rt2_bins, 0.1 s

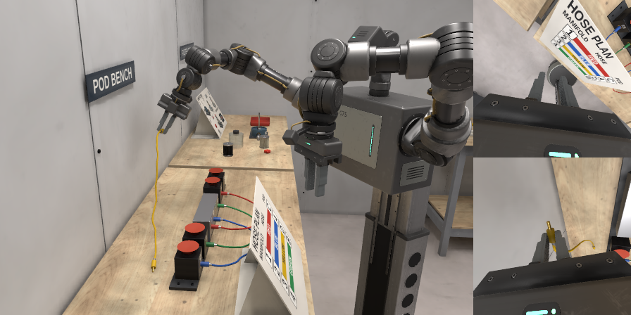R 648 -439 347, 47 -15 -87, -73 49 -48, 13. L 507 295 375, 0 0 -100, -2 -100 0, 28. Base. Camera 1024 963 733, -41 -85 -33, -90 43 0

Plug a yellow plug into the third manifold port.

0 129 128 139 126 123 128 254 128 128 128 128 128 128 189 128 128 128
